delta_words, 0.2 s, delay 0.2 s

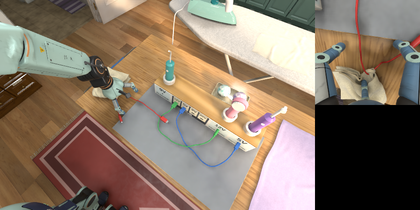R -178 637 363, 22 97 11, -85 25 -46, 136, tips 0 -66 147, 65 35 146, -82 34 140. Base. Camera 661, -3 89 45, 100 3 0

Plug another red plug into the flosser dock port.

R right 1 down 7 near 2 tipnear 1 tipright 1 open 6t500500500i521505492m501506499 B500500500
